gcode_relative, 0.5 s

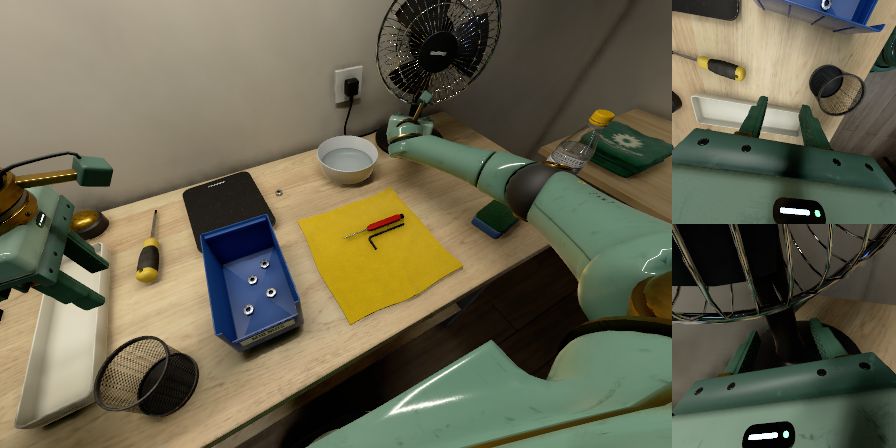R 708 -542 77, 71 -68 -21, -69 -72 0, 70. L 418 180 162, 1 0 -100, -100 0 -1, 45. Base. Head -25 50. Camera 149 -33 456, 58 -27 -77, -42 -91 0

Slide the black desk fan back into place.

T1 G91 G1 X2.6 Y-1.3 Z-0.2 A-0.2 B-0.4 C0.0 S30.0
